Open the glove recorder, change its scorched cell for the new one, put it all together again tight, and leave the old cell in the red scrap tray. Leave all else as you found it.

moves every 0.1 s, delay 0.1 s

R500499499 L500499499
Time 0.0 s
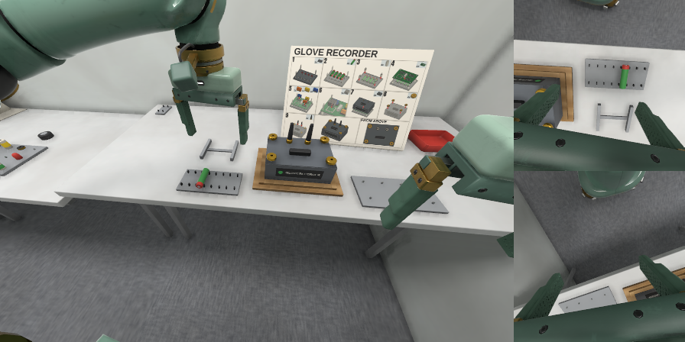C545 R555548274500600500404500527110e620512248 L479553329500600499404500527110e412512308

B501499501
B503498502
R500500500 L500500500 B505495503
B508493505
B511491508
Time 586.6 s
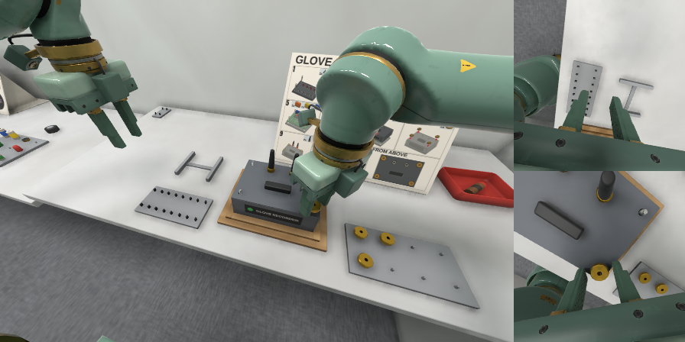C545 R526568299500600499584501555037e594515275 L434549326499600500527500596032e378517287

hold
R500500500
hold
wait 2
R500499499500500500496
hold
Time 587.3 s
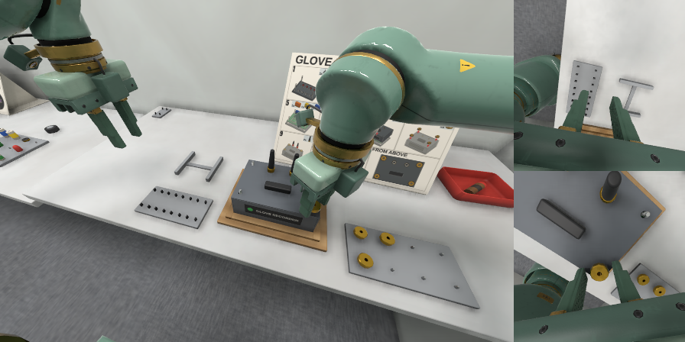C545 R526568299500600499583501556037e594515275 L434549326499600500527500596032e378517287

R500499500500500500496
hold
R499500499500500500496
hold
R500499499500500500496
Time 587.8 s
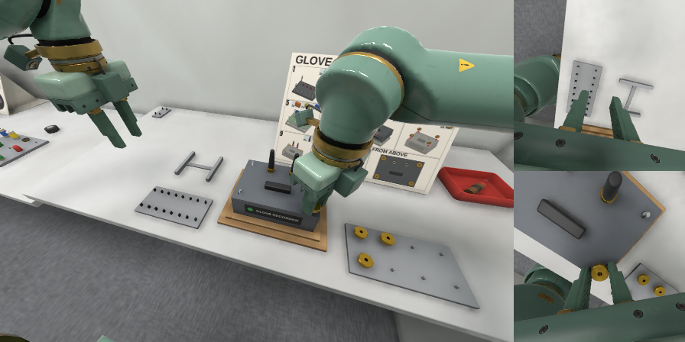C545 R526568299500600499583501556025e594515275 L434549326499600500527500596032e378517287

hold
R500499499500500500496
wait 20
R500499499500504500500
R500499500500518500500
R500499500500532500500
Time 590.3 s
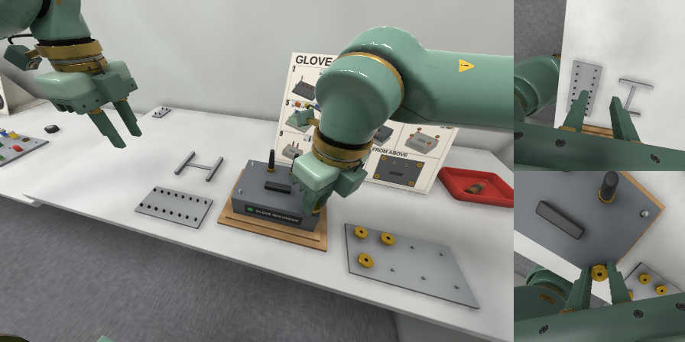C545 R526568299500600499586501551023e594515275 L434549326499600500527500596032e378517287

R500499500500538500500
R500499500500539500500
R500499499500539500500
R500499499500538500500
R500499499500538500500
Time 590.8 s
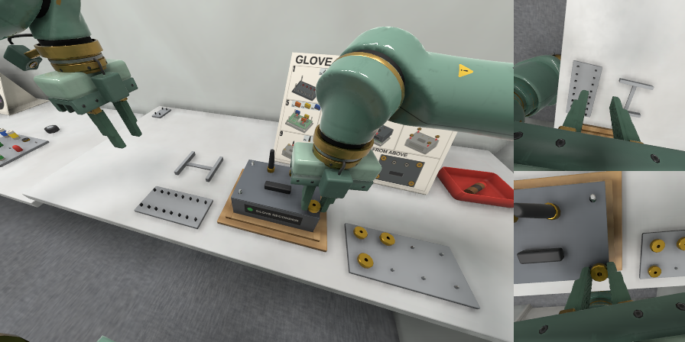C545 R526568299499600499598501481023e594518276 L434549326499600500527500596032e378517287

R500499500500539500500
R500499500500539500500
R500499499500539500500
R500499499500539500500
R500499499500538500500
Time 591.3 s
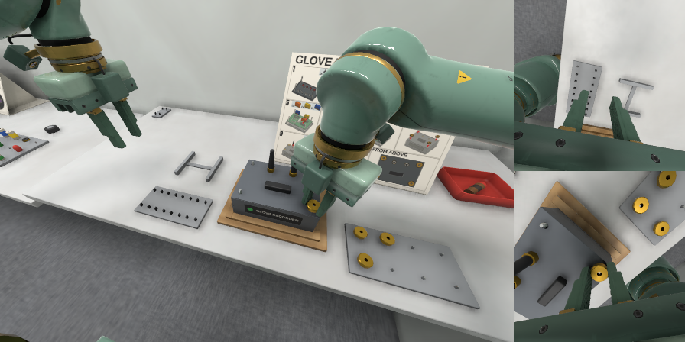C545 R526568299499600500559501419023e595521277 L434549326499600500527500596032e378517287

R500499499500538500500
R500499499500539500500
R500499499500539500500
R500499499500539500500
R500499499500540500500
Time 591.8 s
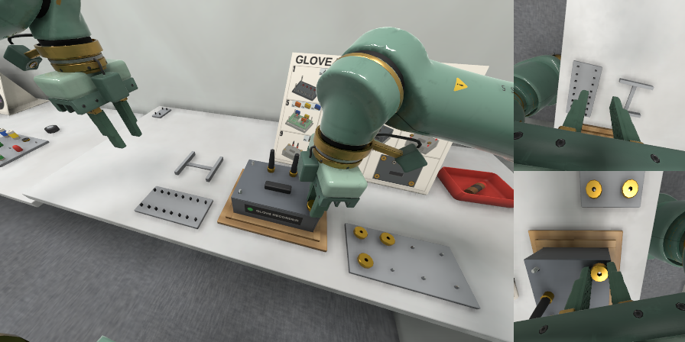C545 R526568299500600501489501401023e594526278 L434549326499600500527500596032e378517287

R500499500500487500500
R500500500500469500500
hold
hold
hold
R500499499500500500515
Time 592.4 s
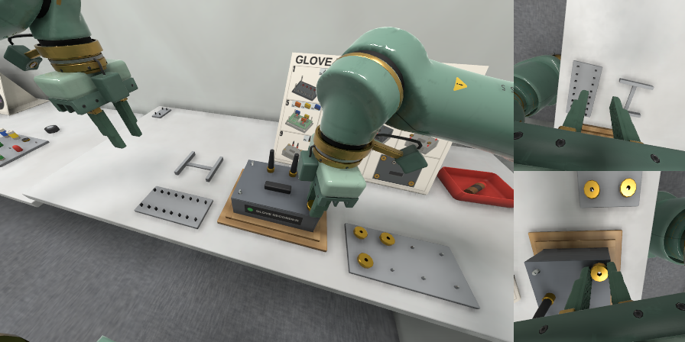C545 R526568299499600501494501400023e594526278 L434549326499600500527500596032e378517287

R500499499500500500514
hold
R500500500
R500500500
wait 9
R500499499500494500500
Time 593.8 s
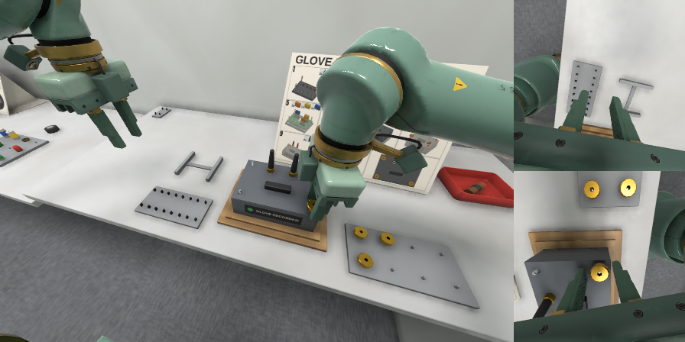C545 R526568299499600501494501400037e594526278 L434549326499600500527500596032e378517287

R500499499500482500500
R500500499500473500500
R500499499500470500500
R499499500500470500500
R499499499500470500500
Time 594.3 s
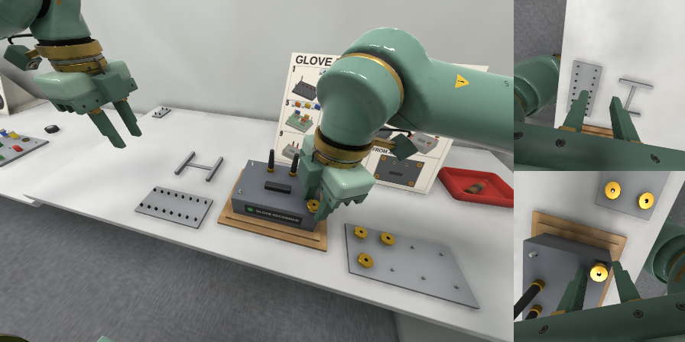C545 R526568299499600500535500406037e594522277 L434549326499600500527500596032e378517287

R500499499500470500500
R501500499500470500500
R500500500500470500500
R500499499500476500500
R500499499500488500500
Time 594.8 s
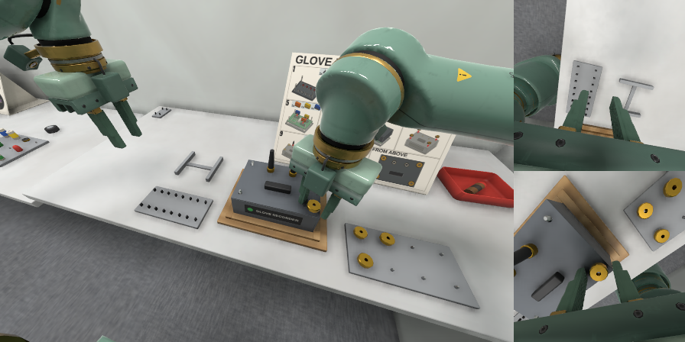C545 R526568299499600500580500440037e594519276 L434549326499600500527500596032e378517287

hold
hold
hold
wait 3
R500500500500500500496
hold
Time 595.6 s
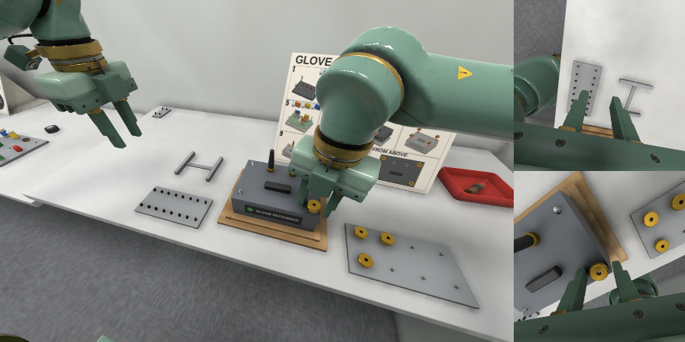C545 R526568299499600499583500445036e594519276 L434549326499600500527500596032e378517287

R500499499500500500496
hold
R500499499501500500496
hold
R500500499500500500496
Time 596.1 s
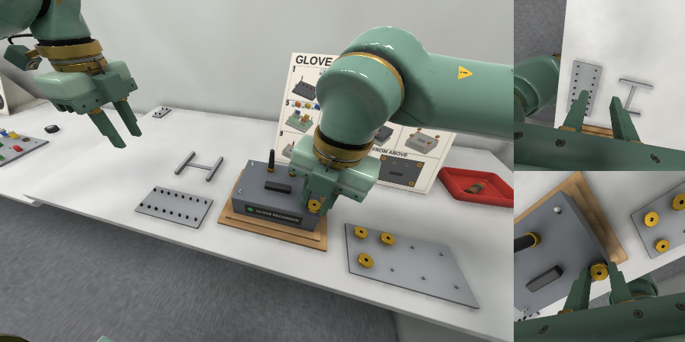C545 R526568299499600500583500445026e594519276 L434549326500600500527500596032e378517287

hold
R500500499500500500496
hold
hold
hold
hold
hold
R500499500
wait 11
R500499499500502500500
R500499499500507500500
R500499499500510500500
R500500499500511500500
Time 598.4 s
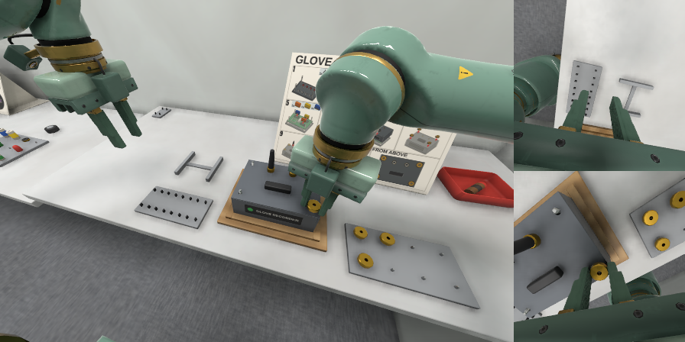C545 R526568299499600500581501441025e594519276 L434549326499600500527500596032e378517287

R500500499500511500500
R500500500500510500500
R500500500500510500506
R500500499500510500500
R500500499500510500500
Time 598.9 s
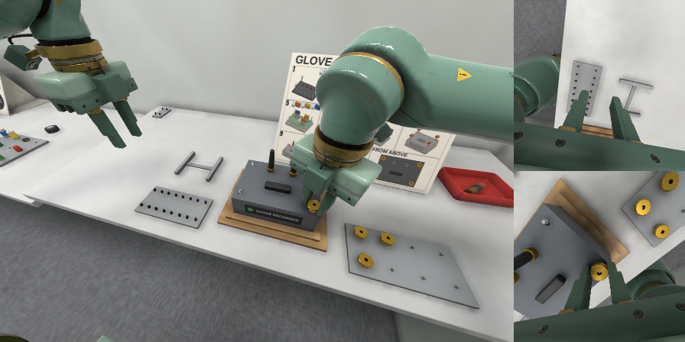C545 R526568299499600500567500426024e594520276 L434549326499600500527500596032e378517287

R500500499500511500506
R500499499500500500500
R500499500500495500500
hold
hold
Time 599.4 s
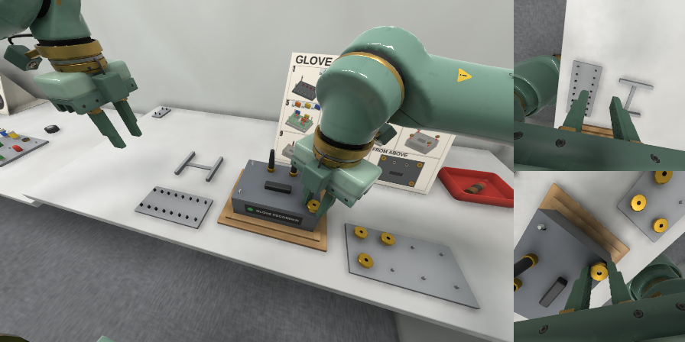C545 R526568299499600500561500421023e594521276 L434549326499600500527500596032e378517287

hold
R500499499500499500514
hold
hold
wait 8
R500493499
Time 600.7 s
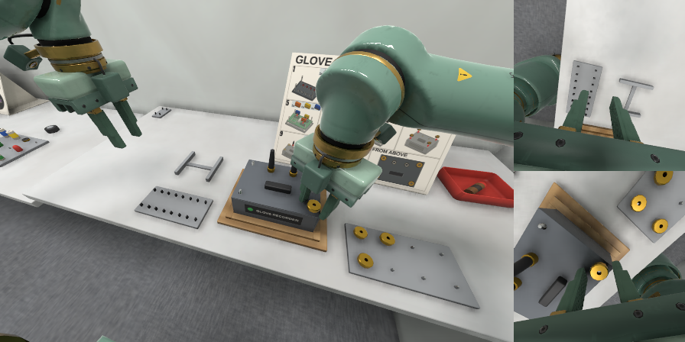C545 R526568299499600500562500422037e594521276 L434549326499600500527500596032e378517287

R501486499500499500500
R504486497500494500500
R507490495501489500500
R509495492500485500500
R509498491500483500500
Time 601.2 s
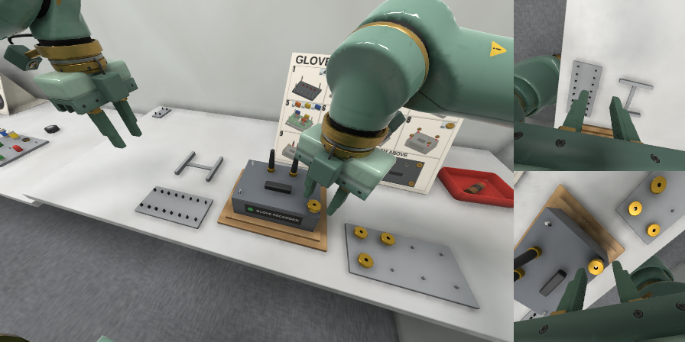C545 R528562297499600500571501430037e597516274 L434549326500600500527500596032e378517287

R510499491500483499500
R510499491500482499500
R510500491500482500500
R510500491500483500500
R510500491500483500500
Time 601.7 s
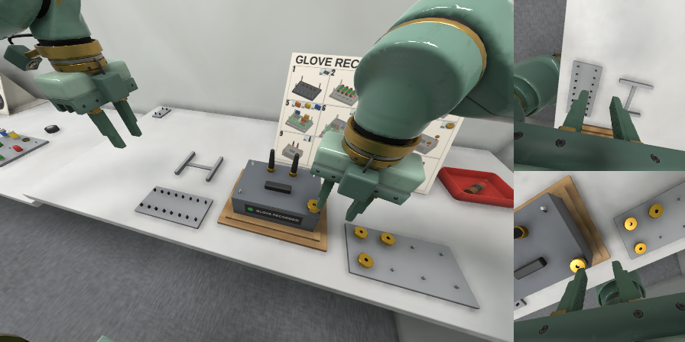C545 R534562292500600500591501458037e603515269 L434549326500600500527500596032e378517287

R510499491500483500500
R510499491500483500500
R510499491500482500500
R510500491499482500500
R510500491499483499500
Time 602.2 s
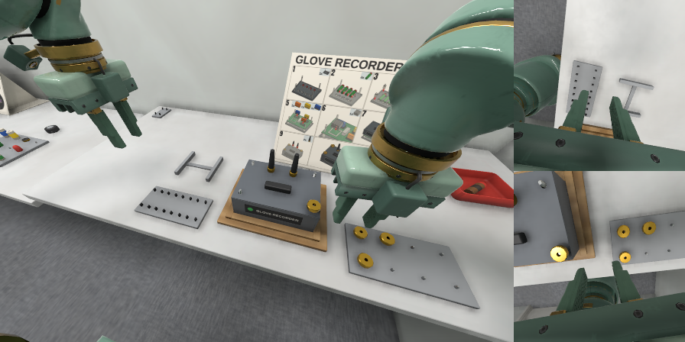C545 R539562288499600500599501487037e607514265 L434549326500600500527500596032e378517287

R510500492500483499500
R510499492500483500500
R510499492500483500500
R510501492500482500500
R508507493500482500500
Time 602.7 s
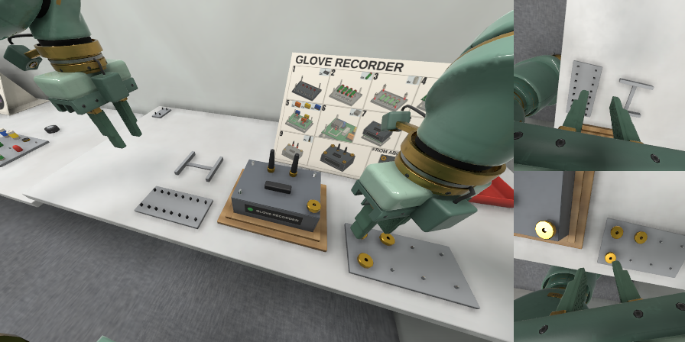C545 R545562284500600500598500520037e612514260 L434549326500600500527500596032e378517287

R506514494500483500500
R505519495500483500500
R504522496500483500500
R504523497500483500500
R504523497500483500500
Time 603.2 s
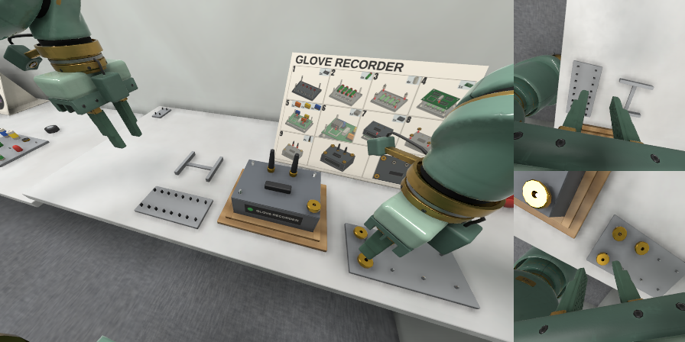C545 R548571281500600500585500552037e616518257 L434549326500600500527500596032e378517287

R503518497500486500500
R502513498500490500500
R501507499
hold
hold
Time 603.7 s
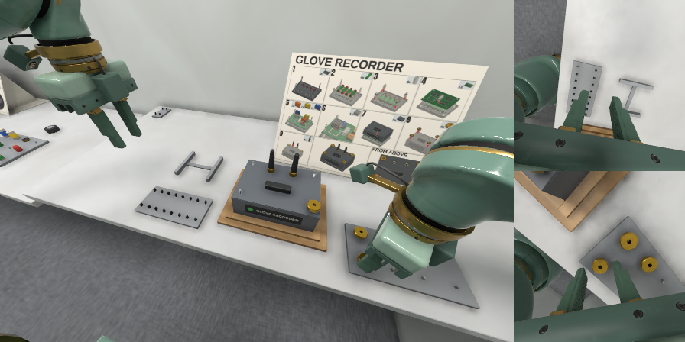C545 R550580280500600499572500570037e618522256 L434549326499600500527500596032e378517287

hold
R500502500
R500505500500500500503
R501508499
R501510499500500500494
R501509499
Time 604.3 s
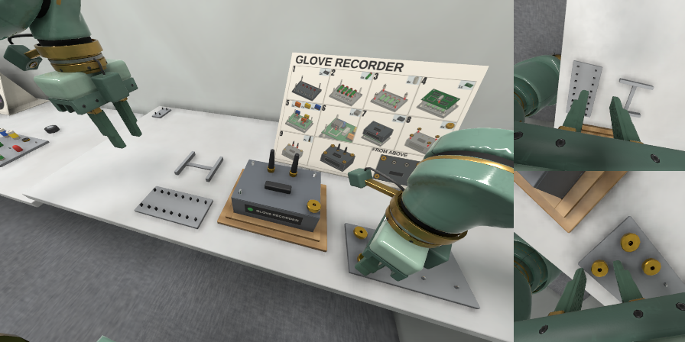C545 R550583280500600499572500570040e618523256 L434549326499600500527500596032e378517287

R500506499
R500503499
hold
hold
R500499500
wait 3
R500500499501500500495
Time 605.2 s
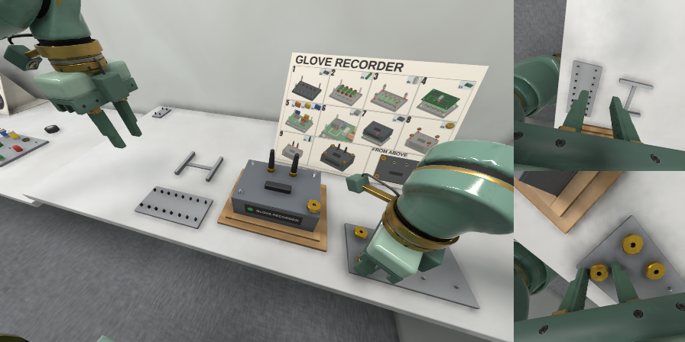C545 R550585280500600499572501570034e618525256 L434549326499600500527500596032e378517287

hold
R500499500500500500495
R500499500
R500499499500500500495
R500500499
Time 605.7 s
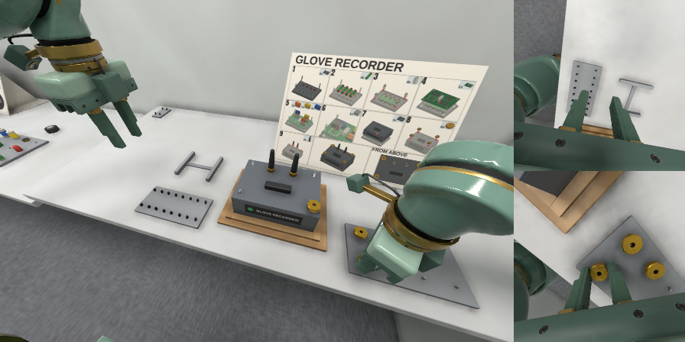C545 R550585280500600500572500570023e618525256 L434549326499600500527500596032e378517287

hold
hold
R500500500500500500495
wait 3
R500492499
R499483499
R498474500500499500500
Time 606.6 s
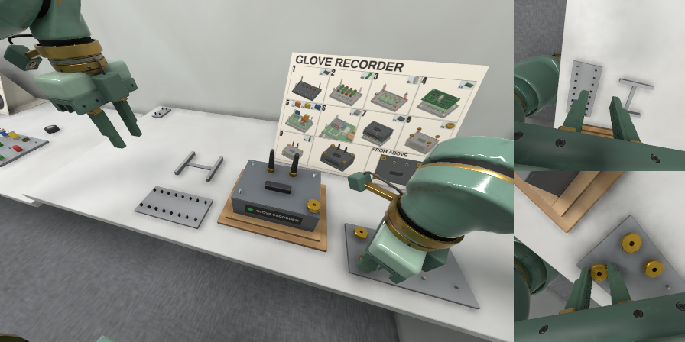C545 R550583280500600500572500570023e618524256 L434549326499600500527500596032e378517287

R497469500500497499500
R494467502500492499500
R491467505499489500500
R488469506499487500500
R485473508500487500500
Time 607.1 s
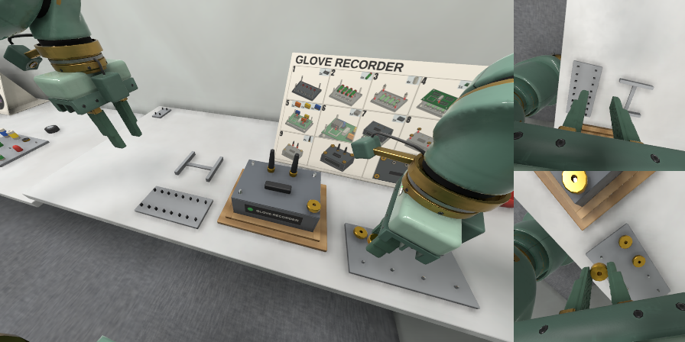C545 R547566282500600499562500579023e615515257 L434549326499600500527500596032e378517287

R480480514500488500500
R477486519500489500500
R475490521501490500500
R474491522501490501500
R474491522501490501500
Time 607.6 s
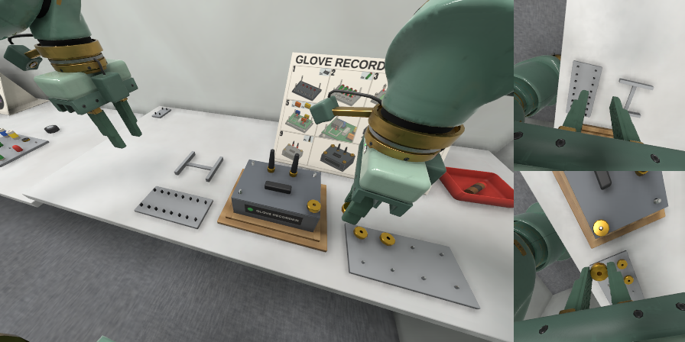C545 R533556292501600499541500591023e600506267 L434549326499600500527500596032e378517287

R475491521501490500500
R475491521501490500500
R474491522500490500500
R474491522500489500500
R474491521501489501500
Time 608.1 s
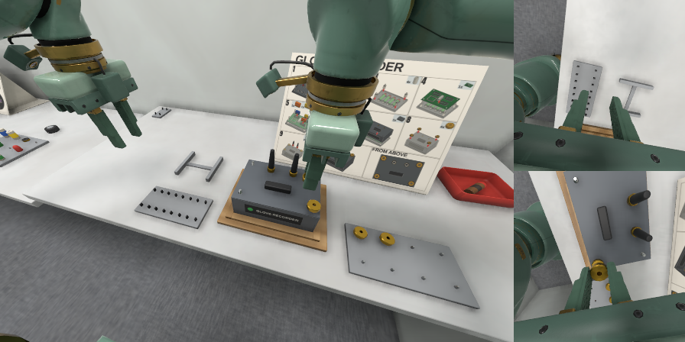C545 R519551305501600499522501598023e584502275 L434549326499600500527500596032e378517287

R475492521501490501500
R476493522501490500500
R477495525501488500500
R478498528501487500500
R479500529501487500500
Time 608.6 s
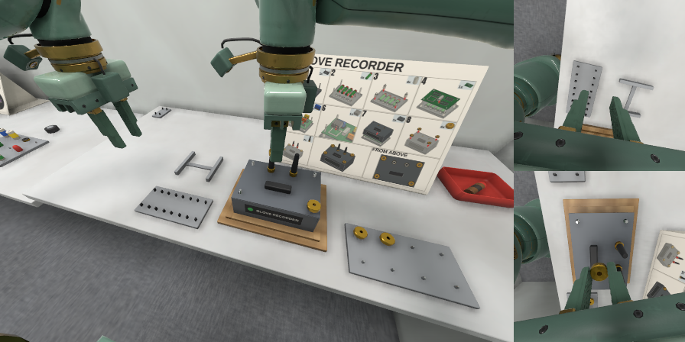C545 R506548318501600499500501600023e565500279 L434549326499600500527500596032e378517287

R480501528501486501500
R482503525501487501500
R484508521501489500500
R491518514501492500500
R498527506501495500500
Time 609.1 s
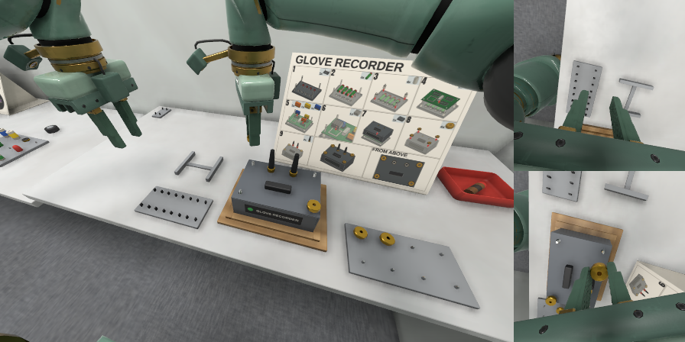C545 R496553331501600500478500598023e549505282 L433549326499600500527500596032e378517287

R501526502
R501518500500499500500
R500508499
R500502499
hold
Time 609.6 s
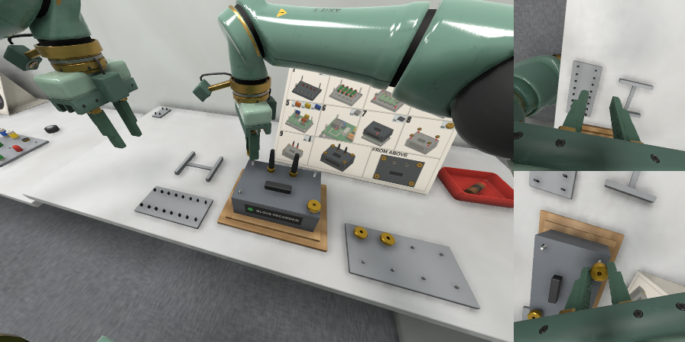C545 R497561331501600500475500597023e551509283 L434549326500600500527500596032e378517287

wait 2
R501501500
R501504500
R500505500
R500505499
R500505499
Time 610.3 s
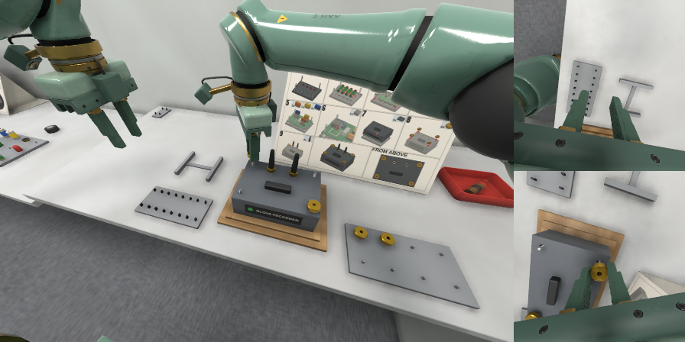C545 R497563331501600500476500597023e551510284 L434549326499600500527500596032e378517287

R501505499
R501504500
R500502500
R500501499
R500501499
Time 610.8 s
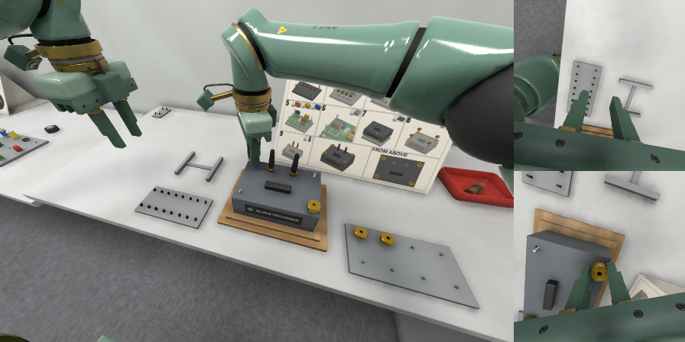C545 R497565331501600500475500597023e552512284 L434549326499600500527500596032e378517287

R500501500
R500502500
hold
R500502499
R500502499
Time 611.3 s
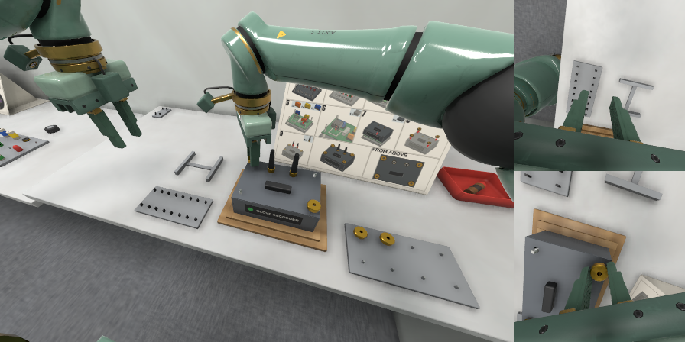C545 R497567332501600500475500597023e552512285 L434549326499600500527500596032e378517287

R500502500
R500501500
R500502500
R500503500
R500500500
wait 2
